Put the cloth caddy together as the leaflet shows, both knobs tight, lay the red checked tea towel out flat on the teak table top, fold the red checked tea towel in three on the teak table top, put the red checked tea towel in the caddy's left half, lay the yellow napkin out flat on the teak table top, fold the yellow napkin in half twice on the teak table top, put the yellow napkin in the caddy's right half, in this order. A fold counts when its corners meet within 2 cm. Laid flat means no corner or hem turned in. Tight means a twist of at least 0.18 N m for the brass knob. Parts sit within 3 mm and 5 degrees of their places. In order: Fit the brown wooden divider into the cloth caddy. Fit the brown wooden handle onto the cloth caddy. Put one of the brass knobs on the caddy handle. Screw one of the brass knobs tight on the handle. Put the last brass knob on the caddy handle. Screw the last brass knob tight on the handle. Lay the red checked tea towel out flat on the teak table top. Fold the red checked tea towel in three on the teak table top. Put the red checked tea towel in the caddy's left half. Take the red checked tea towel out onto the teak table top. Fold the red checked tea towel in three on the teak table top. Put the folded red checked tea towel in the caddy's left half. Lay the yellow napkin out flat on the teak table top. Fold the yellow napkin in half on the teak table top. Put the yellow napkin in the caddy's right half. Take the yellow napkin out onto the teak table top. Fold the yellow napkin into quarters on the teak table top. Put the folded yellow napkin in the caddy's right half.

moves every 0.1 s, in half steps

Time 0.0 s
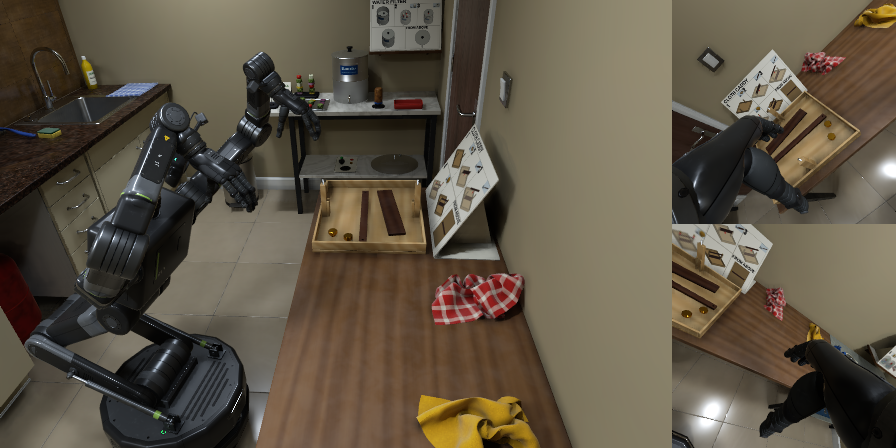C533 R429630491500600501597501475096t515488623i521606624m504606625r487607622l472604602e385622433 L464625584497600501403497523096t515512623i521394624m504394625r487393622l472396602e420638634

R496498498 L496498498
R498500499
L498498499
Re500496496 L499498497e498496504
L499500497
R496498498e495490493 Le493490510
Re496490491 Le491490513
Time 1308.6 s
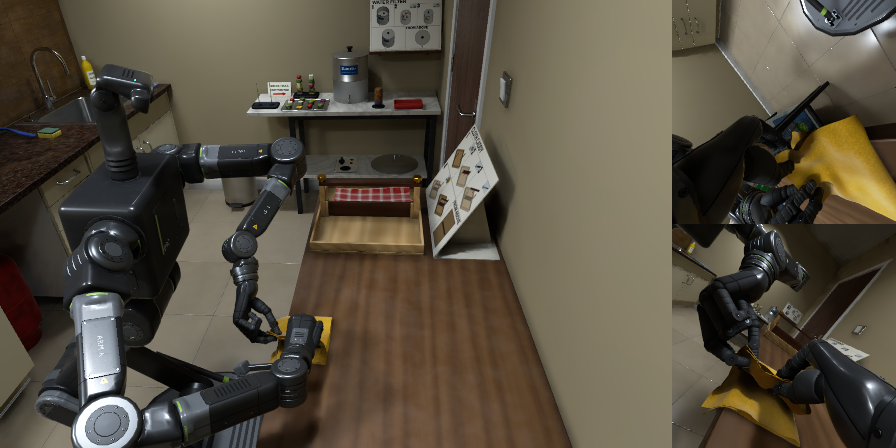C533 R470694442505580560509440579000t515539626i524549625m507551627r490543556l478542551e403654356 L452693442577545455564443552000t515462624i524448625m506448625r490458559l479459553e459627542

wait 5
R498498504 L497498505
R497498505
hold
hold
hold
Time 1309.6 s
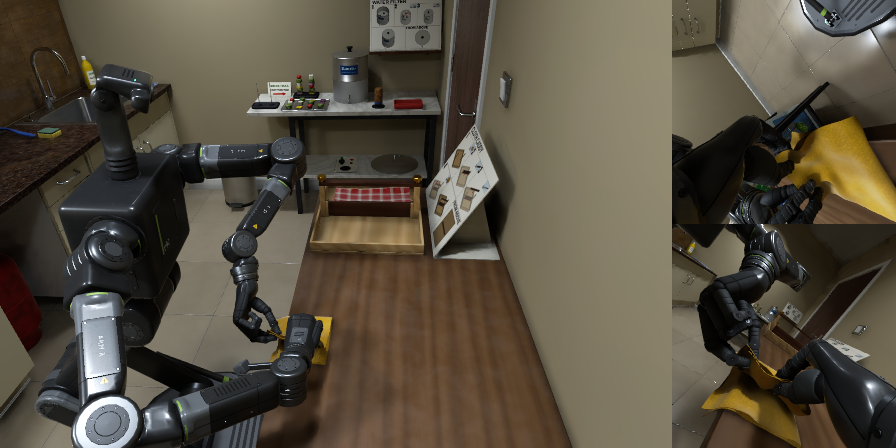C533 R470694443505580560509440579000t515539626i524549625m507551627r490543556l478542551e403654356 L451693443577545455564443552000t515462624i524448625m506448625r490458559l479459553e459627543

R498498499 L498500499501502498500
R499500497503500499500 L497500496502502496500
R499502493505500498500 L497502494505504496500
R498506490505500498500 L497504492507504495500
R498506487505500498500 L498506490507506495500
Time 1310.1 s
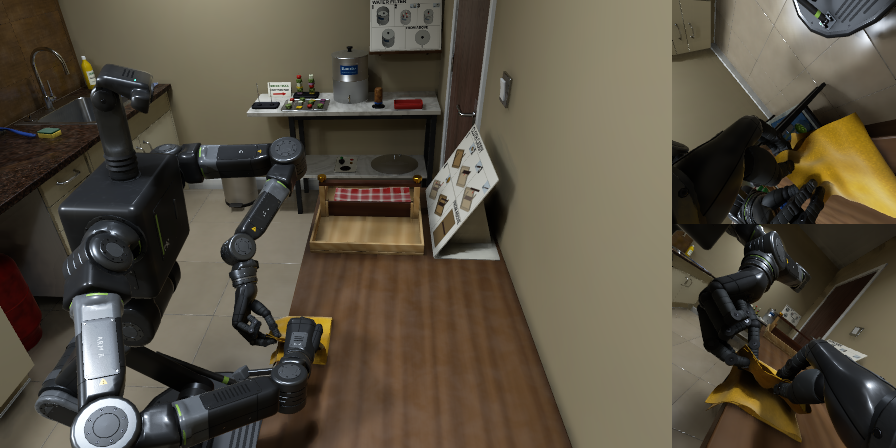C533 R470695441505578562509437578000t515539626i524549625m507551627r490543556l478542551e402655356 L451695441577544454564439548000t515462624i524448625m506448625r490458559l479459553e460626539

R496506487505500498500e489516503 L497506489507506495500
R498506487507500499500 L497504489507504495500
R497508489507500499500 L496504491507504495500e498498474
R498504490e492516503 L497504494507504495500e499508484
R498502495503498499500 L497502496
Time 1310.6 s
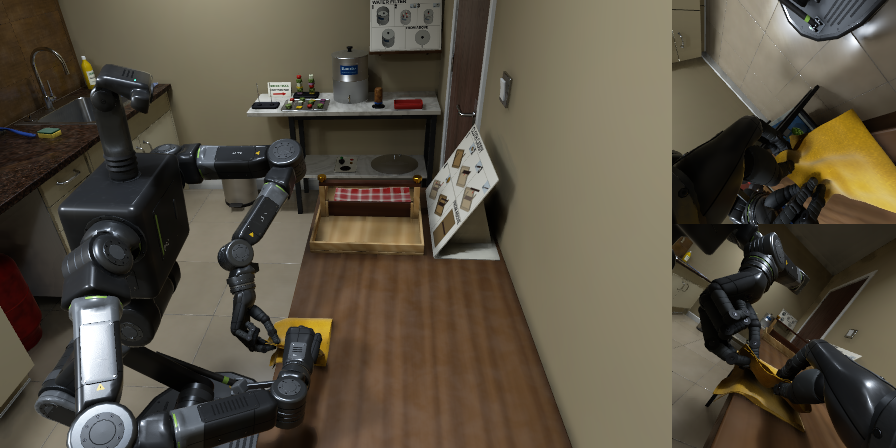C533 R469697438506575566508433574000t515539626i524549625m507551627r490543556l478542551e400659357 L451696438577544454563434542000t515462624i524448625m506448625r490458559l479459553e459625534

hold
R497498501500500500500
hold
hold
hold
R501500498503500499500 L498498499504500497500e499510493
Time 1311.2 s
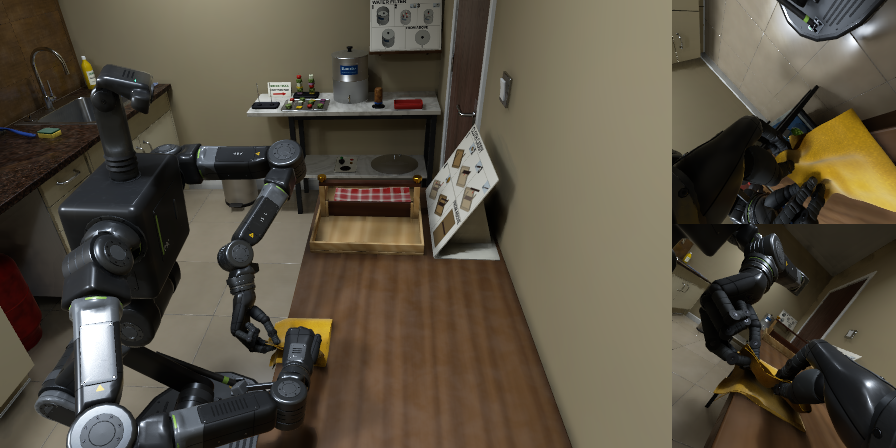C533 R469697438506574567508433574000t515539626i524549625m507551627r490543556l478542551e399659357 L451696438577544454563434541000t515462624i524448625m506448625r490458559l479459553e459625534

R502500496505500498500e495516506 L497498496506498497500
R502502496507500499500 L497498494508496497500e499514481
R499500497506500501500e494520508 L497496496508496497500e498514483
R499496502504500500500t501513495i499496498m499495496r500499502l500499501 L500494500t500497499i499500500m500499500r500500502l500501501e498516495
R500492509t501508497i499499499m499498498r500499504l501497503e496512507 L504490502t500499499i500498500m500497500r500499503l500501504e500512504
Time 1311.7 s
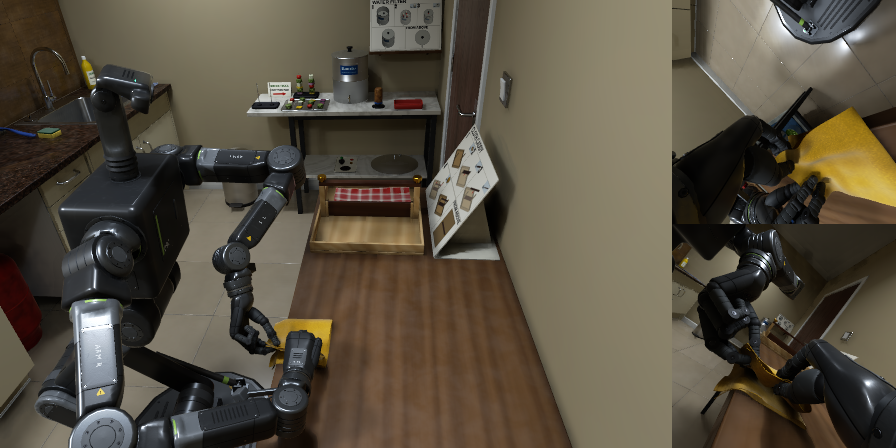C533 R470697437506571570508430571000t515538626i524549625m507551626r490543556l478542551e398663359 L451696437579545458560430539000t515462624i524447625m506447625r490458559l479459554e459628531

R500490513t500499499i500508501m499506499r501497507l501498507 L506490505t500507500i500490500m500490500r500500504e502512510
R501488512t500492498i501515501m500513499r500498508e497512505 L506490505t500511500i500486500m500488500r500500503l500500503e502514510
R499490502t501489498i501520500m500518499r500499505l500500504 L500492500i500490500l500500502e500518504
R497494492i500515499m500511500r500500502l500500502e492506503 L492494494t500505500r500500502e498522495
R498498483t500495500i500506499m500504501r500500501 L485498490e497526489
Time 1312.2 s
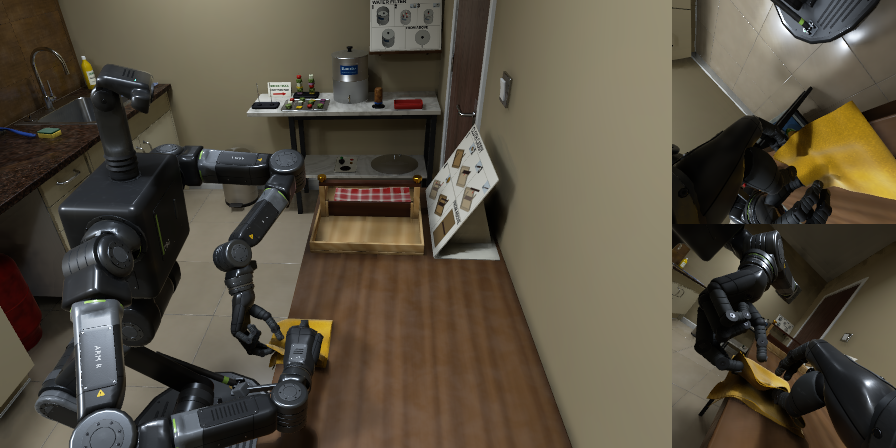C533 R470695438506571570508429571023t515529624i524566625m506567625r490540565l479539559e398665359 L452694437579545458560430539022t515472624i524435625m506435625r490458564l478460558e459632533

R499498481t500500501m500499501l500500501 L482498491r500501501l500501501e496526487
R497498480i500498500 L482498491r500501501e496526487
R496498482e489502499 L481498493e496526487
R495498479 L480500492e494528486
R495498479e488508501 L480498490r500501501e493528483
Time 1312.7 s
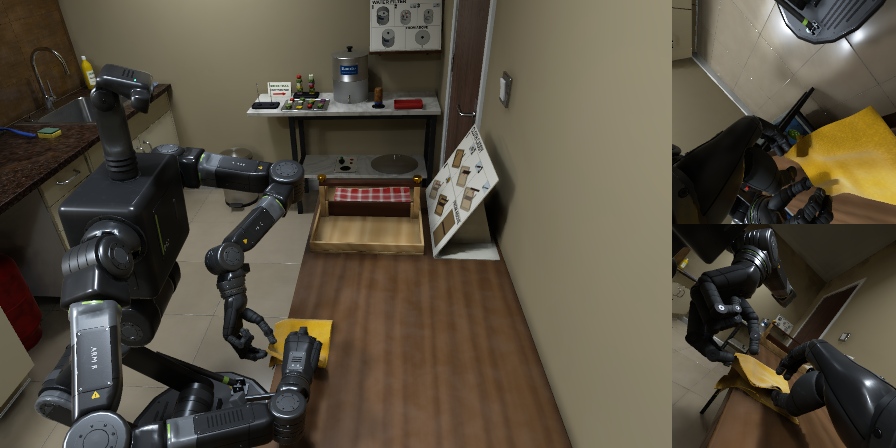C533 R469695432506571570508429570022t515528625i524566626m506566626r490540566l479539559e396665359 L447695434579545458560430539023t515472624i524435625m506434625r490459565l478461559e458639530

R495498479 L480500490e493528483
R497498480 L482498491e492526485
R499490481 L482494495e493524487
R498486483e493498496 L483488498e494520490
R497482485 L481486501e495518493
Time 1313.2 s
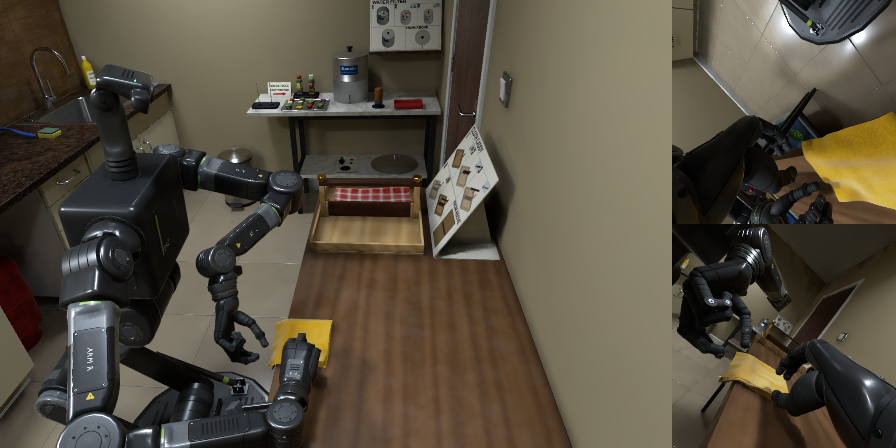C533 R469694427506571570508429570022t515528625i524566626m506566626r490540566l479539559e394665358 L443694432579545458560430539023t515472624i524435625m506434625r490460566l478461559e457645527

R497482485e491500500 L481484501e493518492
R498482483 L482484504e493518492
R498484483 L485486503e495518493
R498488487 L489490503
hold
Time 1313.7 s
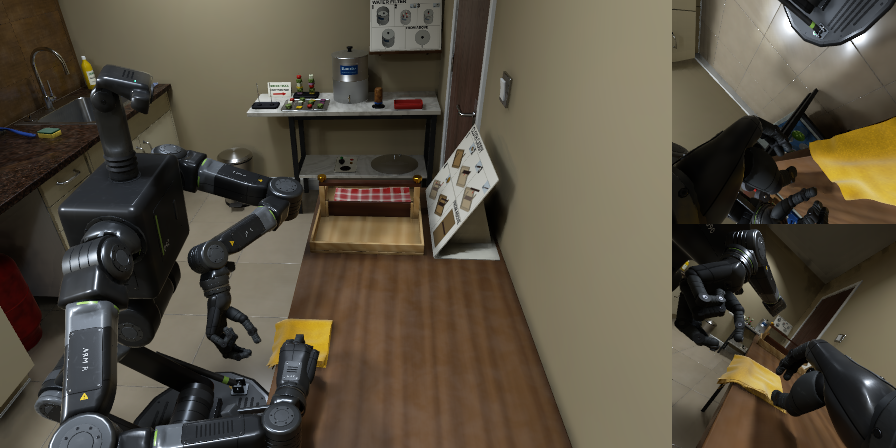C533 R468691423506571570508429570022t515528625i524566626m506566626r490540566l479539559e392664357 L439691432579545458560430539023t515472624i524435625m506434625r490460566l478461559e455649527

L499496502
hold
hold
hold
R497496501500502500500 L498496504496496500500e495516504
R494494499t500499500e488504501 L498494508492494503500e491534513
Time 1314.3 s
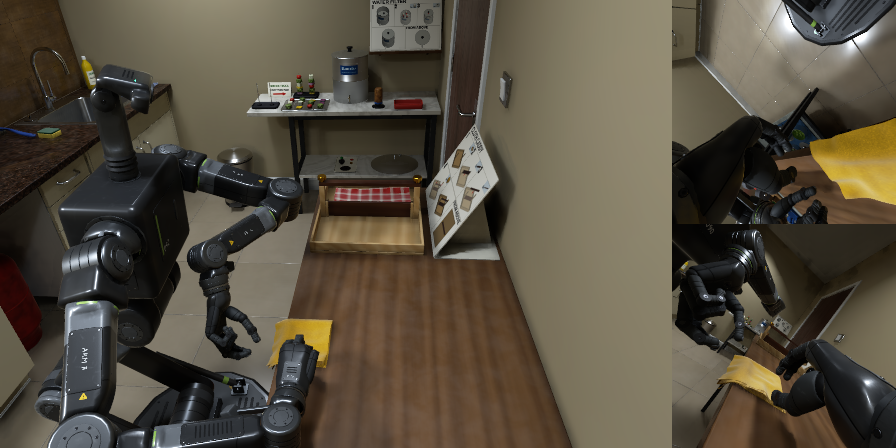C533 R468691422507571570508429570022t515528625i524566626m506566626r490540566l479539559e392663357 L439690432579544459560431541023t515472624i524435625m506434625r490460566l478461559e455650527

R489492494501504498500 L498492512486488506500e485554524
R487492491503506499500i500501500m500501500e476504499 L499492515479484509500i500499500m500499500e480564530
R486490488503508499500 L501492516476482512500
R484490487504508500500t500499500e469500495 L500494518474480511500t500501500i500499500
R482490486505508498500 L500494518474478511500i500499500
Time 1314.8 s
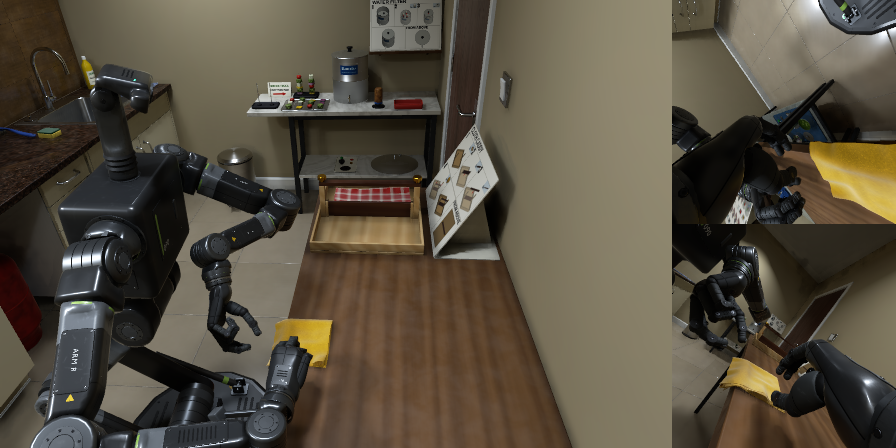C533 R465689419511569572512427568024t515527625i524566626m506567626r490540566l479539559e386663356 L440689436581544462558446561024t515473624i524434625m506434625r490460566l478461559e451663535

R482492486505508498500i500501500m500501500e465502498 L500494518471478512500m500499500
R483492489503508499500 L500494518471478512500
R483492493503508499500t500499500e468504501 L501496519471478512500t500501500i500499500
R483492493503508499500 L500496518474480511500
R484494492504508500500i500501500m500501500e469510504 L501496516474480511500t500501500i500499500m500499500
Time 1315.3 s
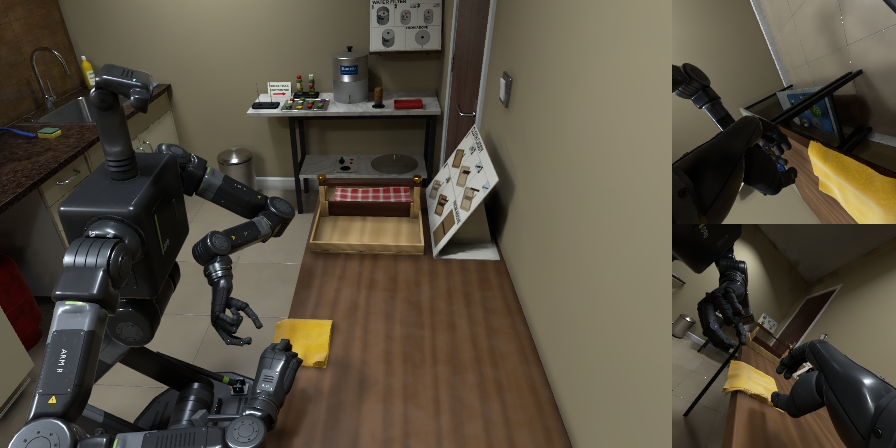C533 R461687416517566573516425565026t515526625i524567626m506567626r490540566l479539559e378663355 L440687440583544467549469581026t515474624i524432625m507433625r490460566l478461559e445674544

R486494493504508500500t500499500 L499496515473478513500
R485496494504508500500i500501500e469514508 L501498516471478512500t500501500i500499500
R484496496504508497500 L501498516472478510500
R483498498504508497500t500499500i500501500m500501500e466520514 L502500517472478510500t500502500i500499500m500499500
R484498501503508499500 L501500516473480513500
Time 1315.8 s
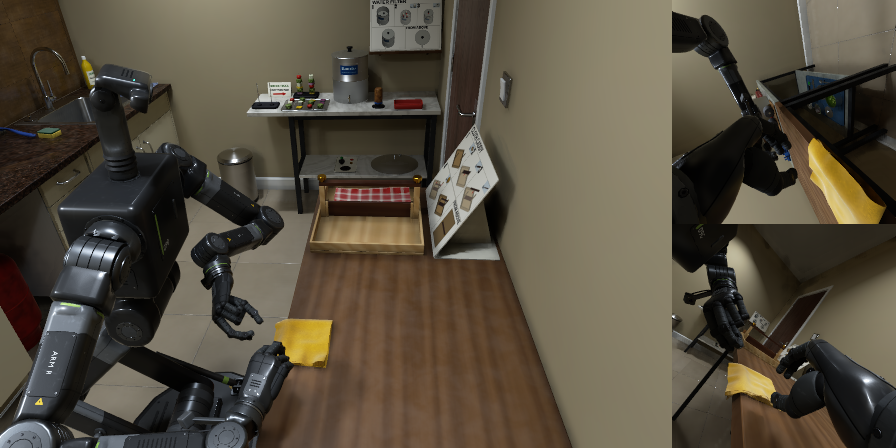C533 R458686415523564574519423560029t515525625i524569626m506569626r490540566l479539559e370666357 L441687444584546472534494594029t515475624i524431625m507431625r490460566l478461559e434685551

R484500501504508500500t500498500i500501500m500501500e467522516 L501500516473480513500i500499500
R485500503504508500500e467526521 L501498516472478510500
R484500505506510501500i500501500m500501500 L501500516471478508500i500499500m500499500
R483498507505510498500e465526524 L501500516469478507500
R483500507505510498500t500499500i500502500m500502500 L502502517469480507500t500501500i500499500m500499500
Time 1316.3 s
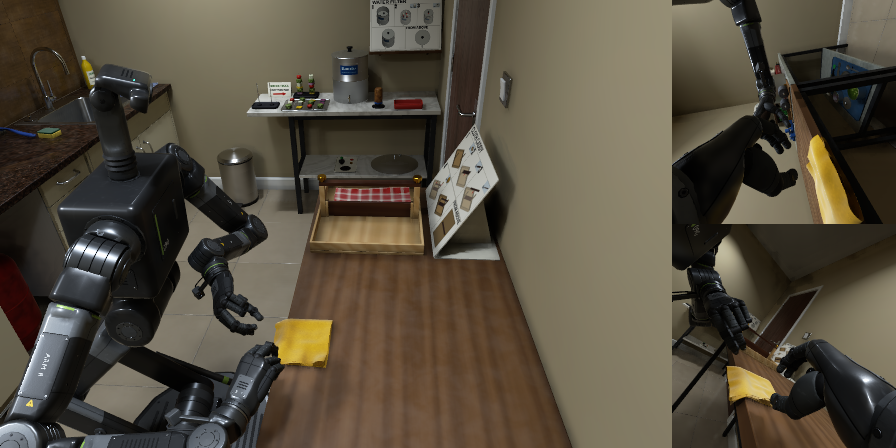C533 R454686415530560574524420555031t515524625i524570626m506570626r490540566l479539559e361671362 L441687448585547476516521597031t515476624i524430625m507430625r490460566l478461559e420696556

R482502509505510498500e462528530 L502504517469480507500
R480502508506510501500t501498500 L504506518470478505500i500499500m500499500
R477502509506510501500 L502508517470478505500t500501500
R476504508506510501500i500501500m500501500 L501508516470478505500t500501500i500499500m500499500
R477504509505510498500t500499500 L502510517469480507500
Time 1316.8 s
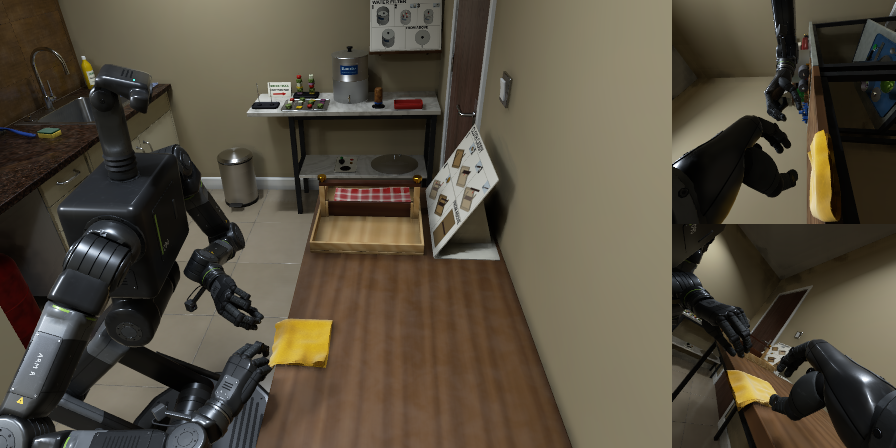C533 R448687417536556574529417549035t515522625i524572626m506572626r490540566l479539559e351676368 L441689452587546479497545589033t515477624i524429625m507429625r490460566l478461559e400704559

R480506508505510498500t500498500i500502500m500502500 L502512517469480507500t500501500m500499500
R481506506504510500500 L505512516469478507500
R481506506506510501500 L503512515472478506500t500502500i500499500m500499500
R481506506506510501500 L503510515472478506500
R486508506504510500500 L502510513472480506500
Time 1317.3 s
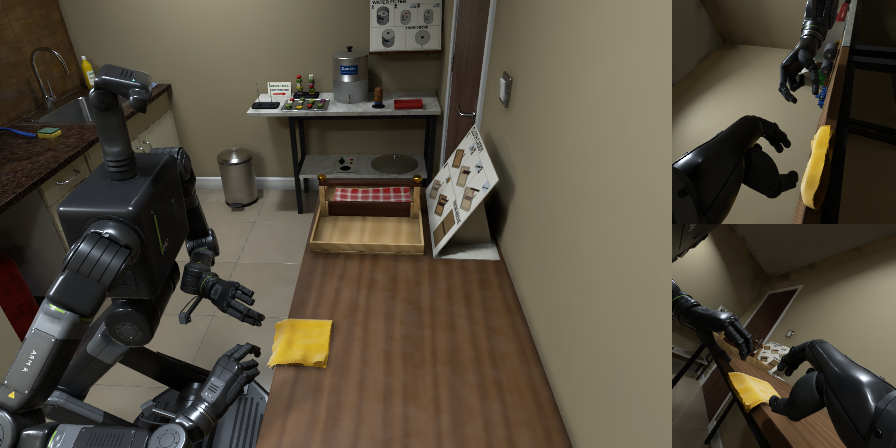C533 R443689418543553573532415542039t515520625i524574626m507574626r490540566l479539559e342678375 L442692456587546484479565573036t515479624i524428625m507428625r490460566l478461559e380707558

R493506505503506499500 L503506508480486503500e480502494
Le522498505
Lm500499500e545496510
R499502502502504501500t500499500i500501500m500501500 L502504505492494503500
R492504503504508500500t500500499i499500500m500500499 L502508510481488506500i500499500e473504491
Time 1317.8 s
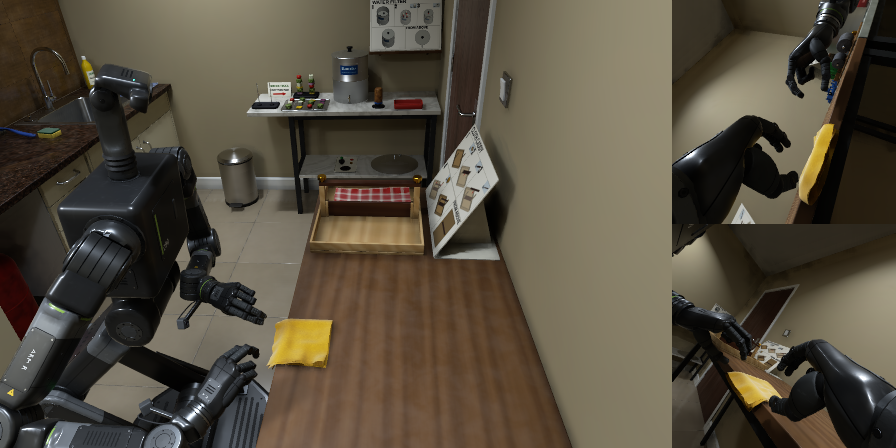C533 R442690418546551573534414539039t515520625i524574626m507574626r490540566l479539559e339679378 L442693457588546485474572565037t515479624i524428625m507427625r490460566l478461559e381707558

R489506503505510498500t500498500i500502500m500502500 L501512512474482507500e468506483
R493508505505510498500t500499500i500500499m500501500 L502514510472480506500t500502500i500498500m500499500e490504484
R499514506505510498500t500498500i500502500m500502500 L504516509470480502500
R502520510506510497500i500501500 L507520508469482495500m500498500e503502486
R505528516505510494500t500498500i500503500m500502500 L505526507469484491500t500502500i500498500m500498500
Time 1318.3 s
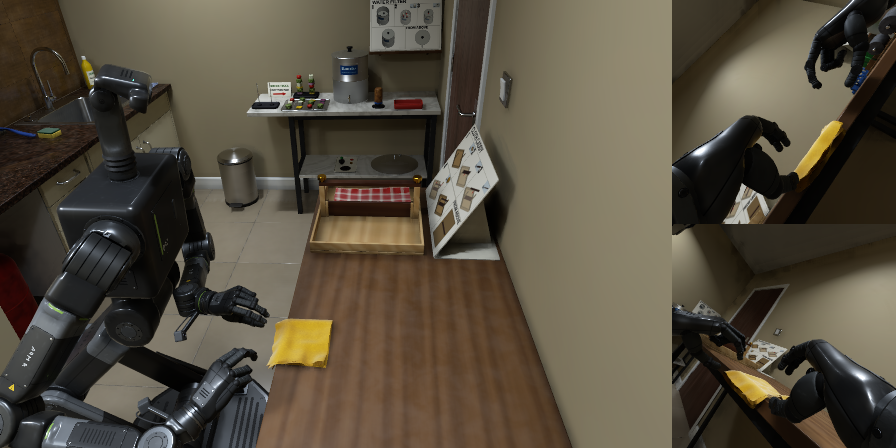C533 R441693419553546571535412531043t515518624i524576625m507576625r490540566l479539559e335682385 L443697460589543488465585540040t515481624i524425625m507425625r490460566l478461559e378708555

R507536522504510493500t500499500i500501500m500501500 L508528506468484488500i500499500
R508542529504510493500t500498500i500502500m500502500 L509528505468486488500t500503500i500497500m500498500
R507546533504510493500t500499500i500501500m500501500 L512530504468486488500t500502500i500499500
R509540539504510493500t500497500i500502500m500502500e501526550 L513526505468486488500t500503500i500497500m500497500
R511534540504510493500 L516522504468486488500t500501500i500499500m500499500
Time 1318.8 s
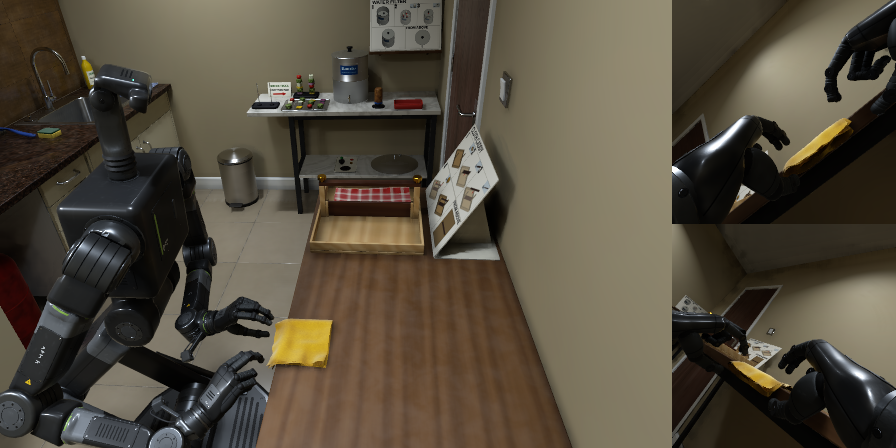C533 R443703426562540567531408525048t515516624i524578625m507578625r490540566l479539559e334690398 L445704461595529489472595511047t515484624i524422625m507422625r490460566l478461559e380709549

R516522538503508495500 L518514500476488490500t500502500i500498500m500498500
R524514537 L522508500487492495500
R531506536 L530502500
R536502535 L535500498i500499500
R534500529 L532500494
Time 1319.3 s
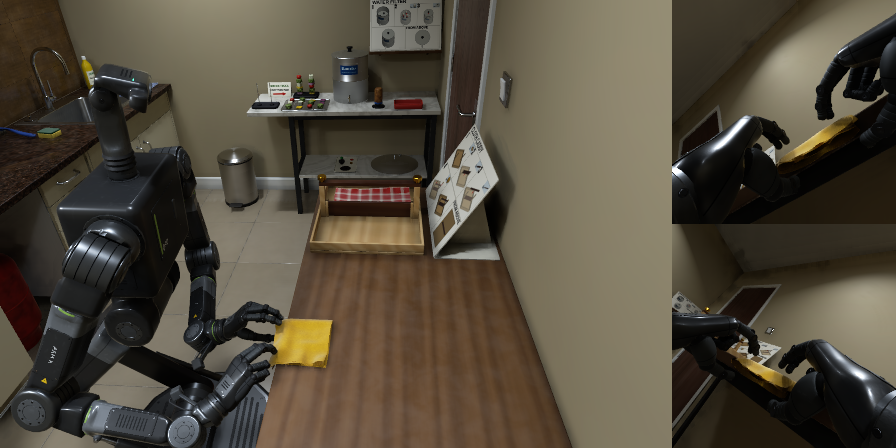C533 R450706435565538566530408524050t515514624i524579625m507579625r490540566l479539559e338695404 L451705461596525491475597501050t514485624i524421625m507421625r490460566l478461559e384709543

R526500523 L527500496
R517498515e510506498 L517500498
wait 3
R502500501
hold
hold
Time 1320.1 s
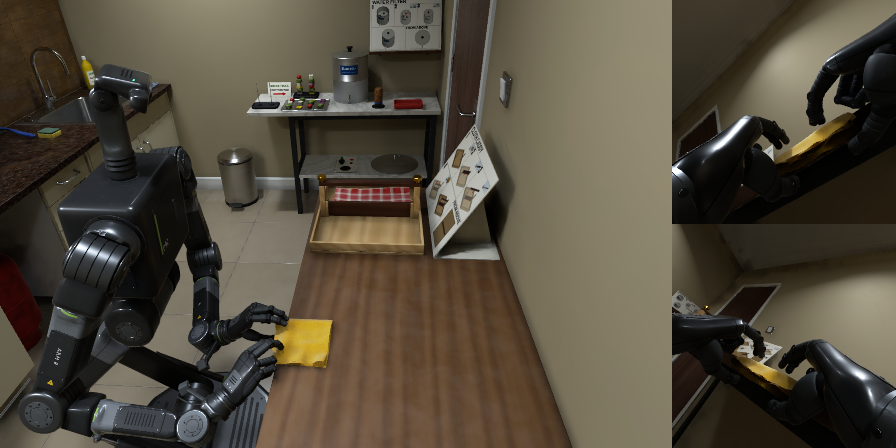C533 R452706437565538566530408524050t515514624i524579625m507579625r490540566l479539559e341697404 L454705460596525491475597501050t514485624i524421625m507421625r490460566l478461559e386709542

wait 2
R504500502 L505500503
R504500500
hold
L502500501
L502500501
hold
Rt500502500i500499500m500499500 Lt501499500
R504498505500502496500t501507500i500497500m500497500r500501499l500500499 Lt501495500i500502500m500502500r500500499l501500500
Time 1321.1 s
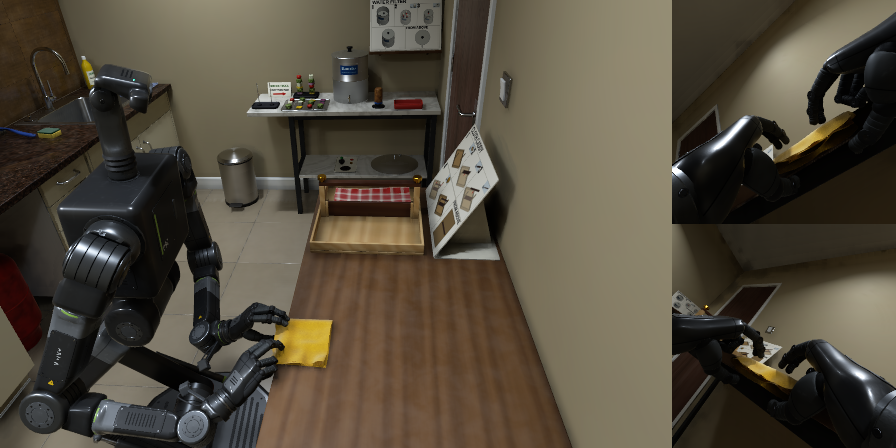C533 R453706437565538566530408524049t515515624i524579625m507579625r490540566l479539559e342697404 L454706460596525491475597501050t515485624i524421625m507421625r490460566l478461559e386709542

R506498505500502491500t500504500r500501500l501500500 Lt500497500i500503500m500503500r501500500
R507498504499500488500t500504500 L501498503499500502500t500496500i500505500m500505500
R506498501498500490500t500499500r500500501l500500501 L501498503498500504500t500497500i500505500m500505500
R504496500500500500500t500501500i500499500m500499500 L502498501501500507500t500498500i500501500m500501500
R502494501501500507500t500506499i500497499m500497499r500500499l500500499 L502496501501500512500t500501500i500501500m500501500r499500500
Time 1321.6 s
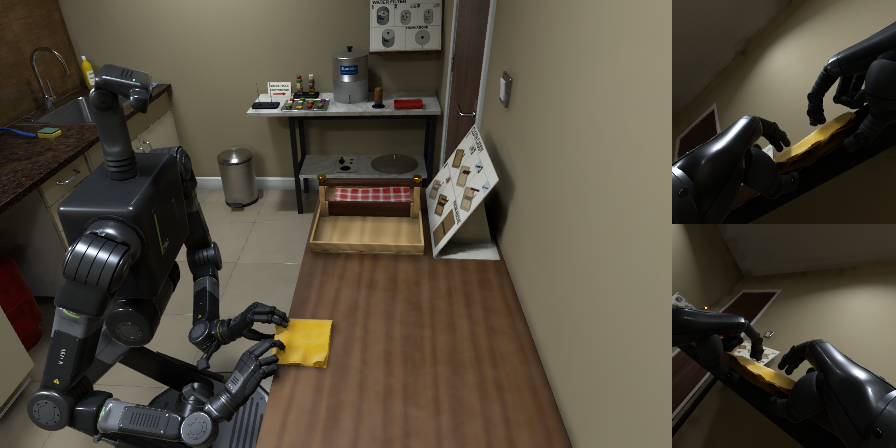C533 R454705438568534566524406523042t515519624i524576625m507576625r490540566l479539560e343699407 L454705460596527491473596501039t515480624i524426625m507426625r491460566l479461559e385709542

R499494502501500512500t500502500i500497500m500497500r500499500l500499500 L502494501501500512500t500501500
R499494502501500512500t500503500m500498500r500499500l500500499 L499494502501498512500t500497500i500503500m500503500r500500499
R500496500502500514500t500498501i500501501m500500501r500500501l500500501 L499494502502498513500t500498500i500503500r500499500
R502496501502500514500t500499500i500501500 L499492502502498514500t500496500i500504500m500504500
R502496501502498513500t500504499i500497499m500497499r500501499l501500500e495488475 L502492501500498513500t500496500i500503500r500500501
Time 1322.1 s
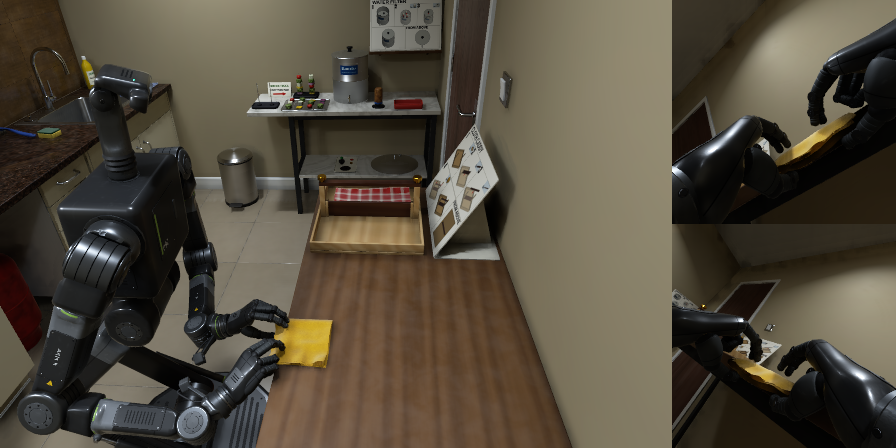C533 R453705437563540566534409523038t515521625i524574626m507574626r490540566l479539560e341696403 L454704460592538492462593502035t515479624i524429625m507429625r490459566l479461559e382709542

R501494503502498513500t500503500i500496500m500496500r500501500 L502494501501498512500r500500499
R501494503502498513500t500503500i500498500m500498499r500500499l500500499 L502494501501498512500t500501500r500501500
R501494503501498512500t500498500i500501500m500500501r500500501l499500500 L501494503501498512500t500501500
R502494501501496512500t499500500i500499500m500499500 L501494503500498513500t500497500i500502500m500502500
R502494501501496512500t500504500i500497500m500497500r500500499l500500499 L499496502501498512500t500498500i500503500m500503500
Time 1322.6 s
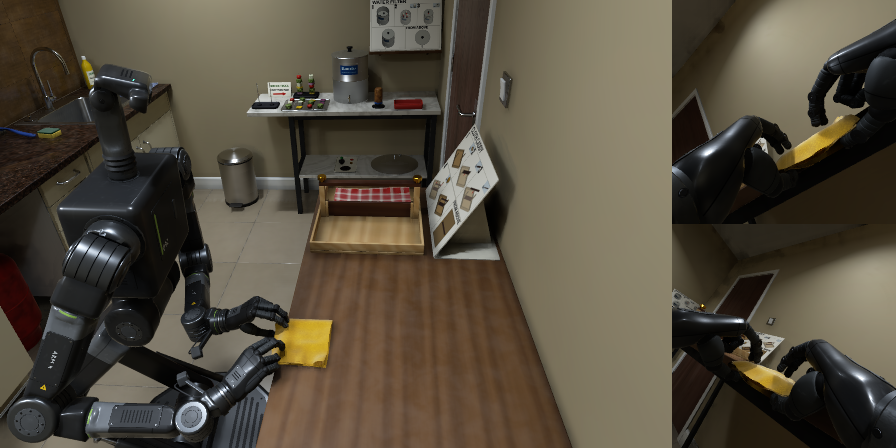C533 R453704438557545568543412522033t515523624i524571625m507571626r490540566l478539559e341694397 L454704460588547494453588501031t515477624i524431625m507431625r490460566l479461559e379709540

R502496501503496508500t500502500i500498500r500499500l501500500 L502496501500498509500t500496500r500499500e500500496
R502496501502498505500t500503500i500496500m500496500 L504496502501498507500
R502496501501498503500t500503500i500498500m500498500r499500500 L504494502502498505500t500501500
R502496501501498503500t500499500i500501500m500499500r500501500 L501496503500498504500t499500500
Rt501500500i499500500m500499500 Lt500496499i500502499m500502499r500500499
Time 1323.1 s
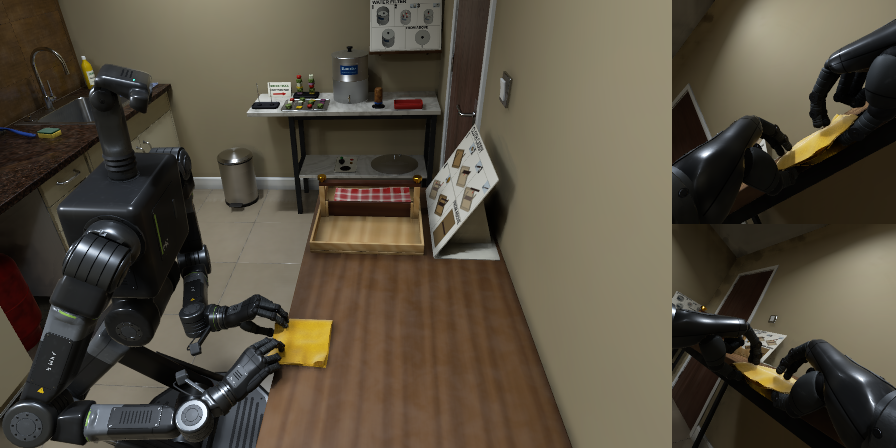C533 R453703437553547570547414522024t515528624i524568625m507566625r490540566l479539559e342692394 L454703460585553496447585501026t515474624i524434625m507434625r490460566l479461559e378709539

Rt500504499i500497500m500497499r500500499l500500499 Lt500498500i500502500m500502500r500501500
Rt500501500i500497500m500499500r500500501l500500501 Lt500498500r500501500
Rt500503500i500499500m500499500r500499500l500501500 Lt500502501i500499501m500499501r500500501
Rt500498500m500502500r500500501l500500501 L502498501t500500501i499500500m499500500
Rt500499500m500501500 Lt500494499i500503499m500503499r500499499l500500499
Lt500498500i500501500m500501500r500500499l500500501
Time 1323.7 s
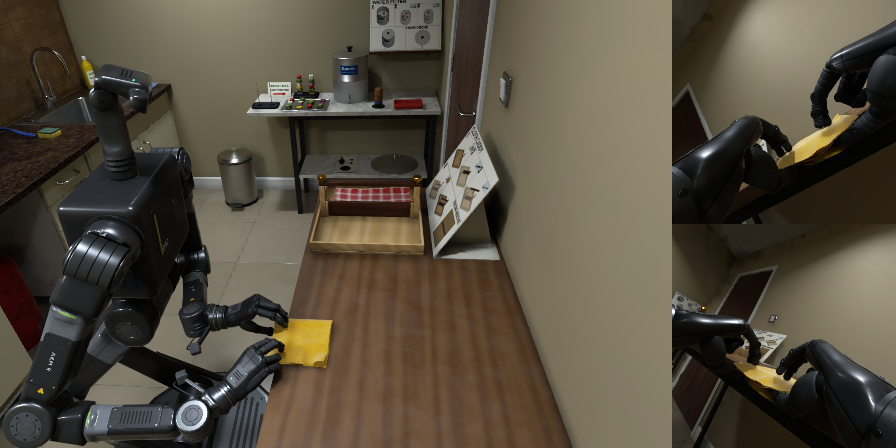C533 R453703437553547570547414522023t515528624i523566625m507566625r490540566l479539560e342692393 L454703460585553496447585501021t515471624i523436625m506436625r490460566l479461559e378709539

hold
Lm500498501r500500501l500500501
Li500499500m500499500
Rt500498500i500502500m500502500 Lt500499500i500501500m500501500
R501500503497502496500t500495500i500504500m500504500 L502500501499500497500
R500504504497502489500t500498500i500501500m500502500 L502498501500500491500
R499508506497504485500t500494500i500506500m500506500 L504498502500500487500t500497500i500501500m500501500
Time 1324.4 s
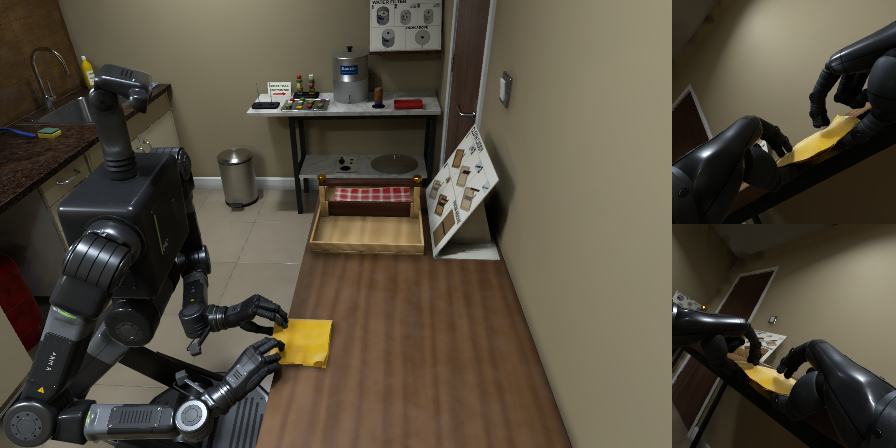C533 R453703438555546569544413522029t515525624i523569625m507569625r490540566l479539560e341693395 L454702460586551496449586501018t515470624i524437626m506437625r490460566l479461560e378709539

R500510504498504483500t500498500i500501500m500502500 L504500500498500486500t500499500
R499510502498504483500t500493500i500507500m500507500 L503500499498500486500t500499500i500501500
R499508502496504482500t500493500i500507500m500507500 L502500501498500486500t500494498i500504499m500504499r500500498l500500499
R499506502498504487500 L504500502499500488500t501489497i499506498m500506498r500500497l500500497
Lt501488496i499506498l501500497
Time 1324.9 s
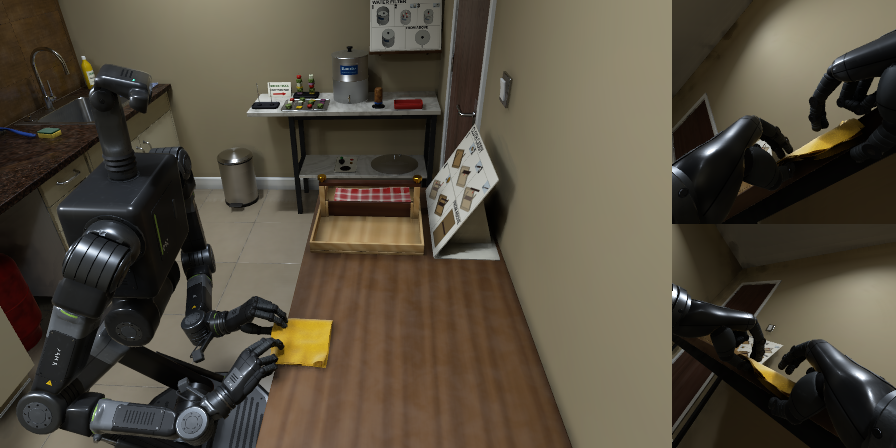C533 R453705438564539566532408523046t515517624i523578625m507578625r490540566l479539560e341697404 L454702460592540496460592500008t515464623i523440625m506440624r490460565l479461559e382709540

Lt501493498r500500497
Lm500502499r500500497l501499497
Lt500496499i500503500
L502498501m499503499r500500497l500500498
Lr500500497l500500498
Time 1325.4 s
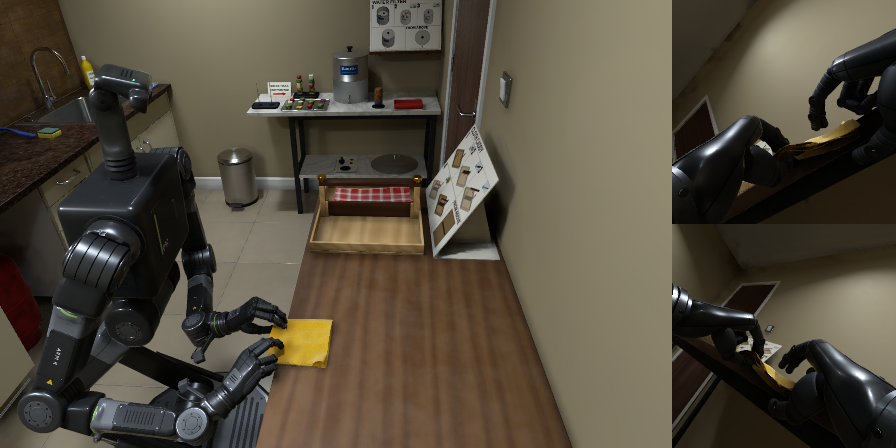C533 R452705438564539566532408523048t515516624i523578625m507578625r490540566l479539560e341697405 L454702460592539496461592500001t516459622i523443625m506442624r490460561l479460555e382709540

L502496501t500495499i499504499m500504499l500500498
R504500502498500495500 Lr500499497l500499498
R504502502498502490500 Lt501494498l500499498
R505502503498502486500e507508517 Lt501493498i500505499m500504499
R505500503498504483500t500499500m500501500 Lr499499499l500499499
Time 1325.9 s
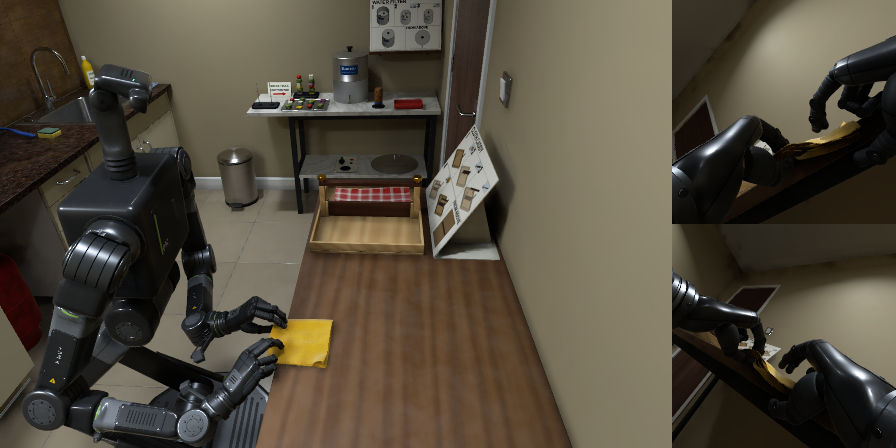C533 R453706438567535565527406523048t515516624i523578625m507578625r490540566l479539560e342698407 L454702460592539496461592500001t516459622i523443625m507443624r490459557l479459552e382709540

R505502503498504483500 Lm499505498
R504504502498504483500 Lt500492497i499505498r499499499
R504502502498502487500 L501498503m499505498r500498499
L501494503
L502492501
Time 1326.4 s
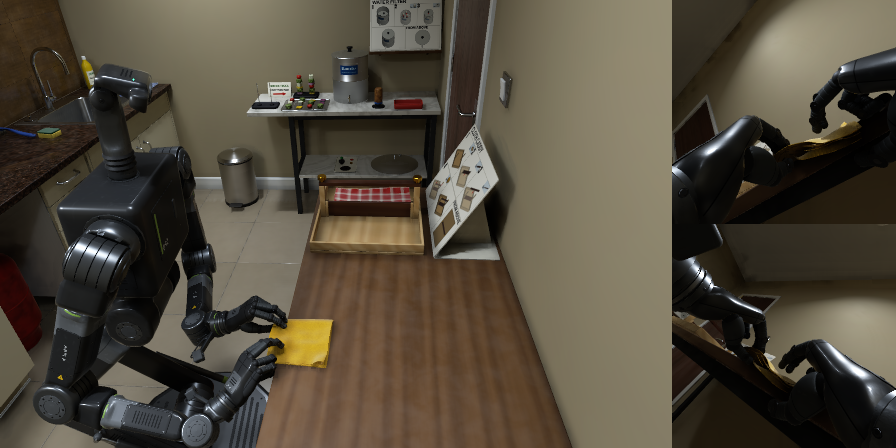C533 R454706438572528563516404524049t515515624i523578625m507579625r490540566l479539560e344700412 L454701460592539496461592500001t516459623i523444625m506443625r490457556l478458551e382709540

L502490501
hold
hold
hold
R502498501501498503500t500501500
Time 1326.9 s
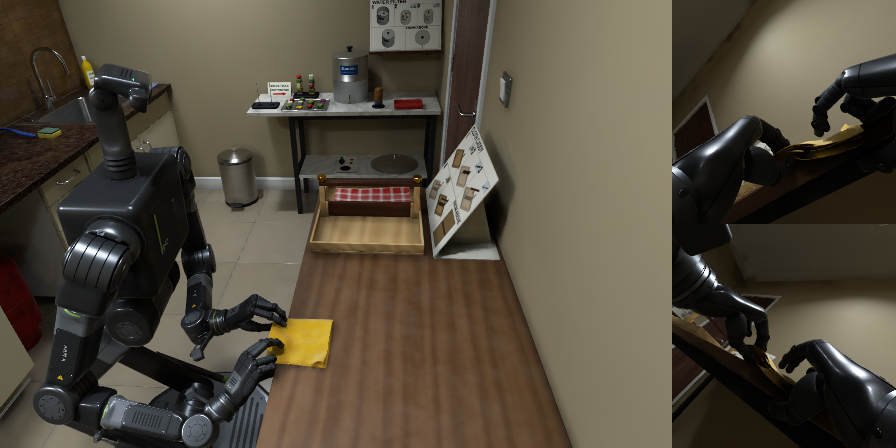C533 R454706438572528563516404524049t515515624i523578625m507579625r490540566l479539560e344700411 L454700460592539496461592500001t516459623i523444625m506443625r490457556l478458551e382709540

R500496500502496505500t500505500i500498500m500498500r500500499l500500499
R499496502503496508500t500502500
R499494502502498510500t500504500i500495500m500495500
R500494500501498507500t500504500i500495500m500495500
R501492498499496506500i500495500m500495500r500500501l500500501
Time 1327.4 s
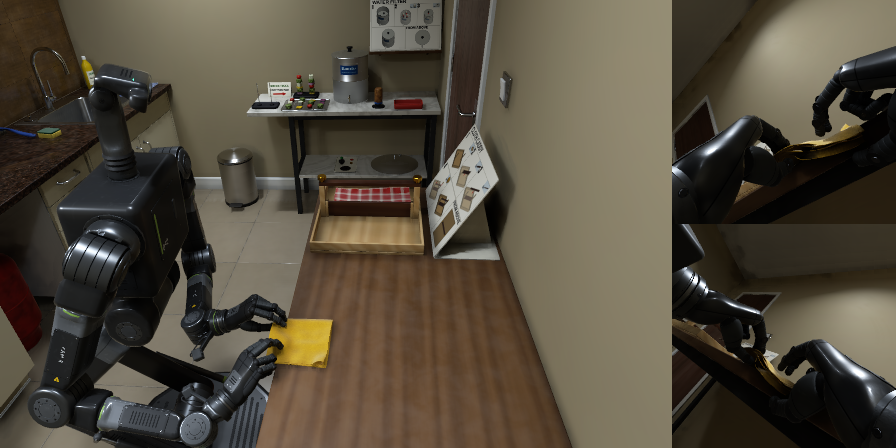C533 R453705438569532565521405524039t515520624i523573625m507574625r490540566l478539559e343699409 L454700460592539496461592500001t516459623i523444625m506443625r490457556l478458551e382709540

R503494499501496507500t500503500i500495500m500495500
R502492501501496507500t500503500i500495500m500495500
R502492501501498507500t500503500i500495500m500495500
R503492499499498506500t500503500i500495500m500495500
R502494501500496504500t500503500
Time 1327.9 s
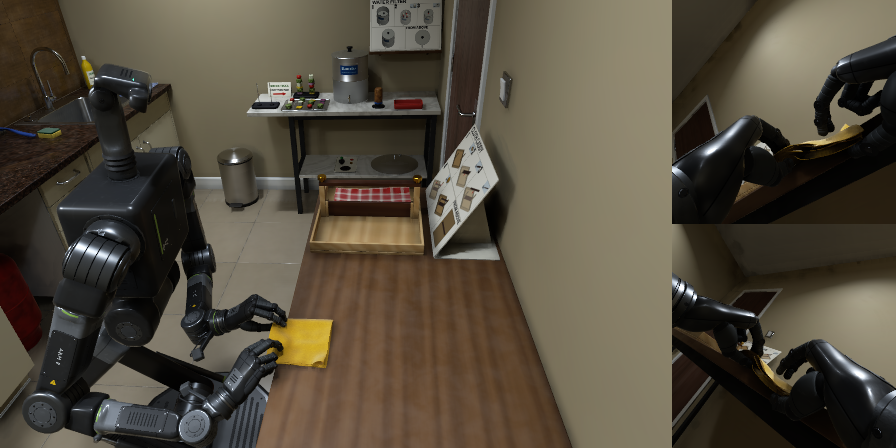C533 R453703437565536567526407524027t515524624i523566625m507566625r490540567l478539560e343698405 L454700460592539496461592500001t516459623i523444625m506443625r490457556l478458551e382709540

R500496500501494503500t500503500i500497500m500496500
R500496500501494503500t500504500
R500496500501496503500t500504500i500497500m500497500
R502496501501496503500t500504500
R502496501501496503500t500504500e504494479
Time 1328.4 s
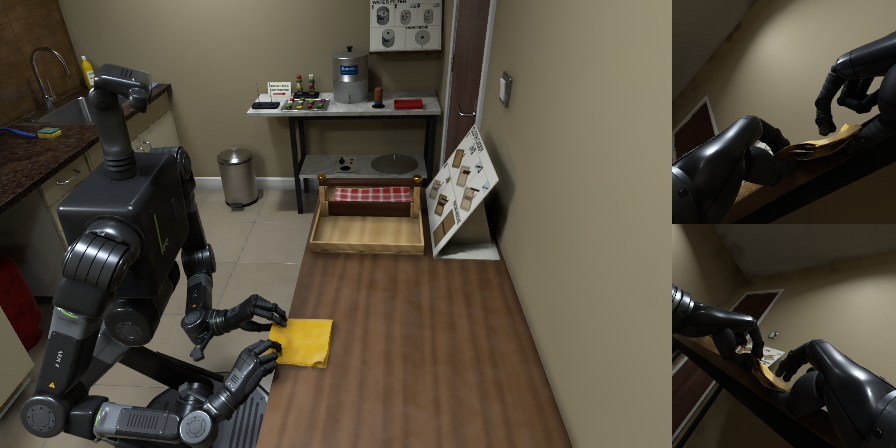C533 R453703437561536570527407524018t515530624i523562625m507562625r490540567l478539560e344697402 L454700460592539496461592500001t516459623i523444625m506443625r490457556l478458551e382709540

R502496501499496502500i500498500m500498500r500500499l501500499
Rt500501500i501500500m500499500l501500500
Rt500502500i500498500m500499500
Rt500501500i500501500m500501500
hold
Ri500501500
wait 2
R504496502500500504500
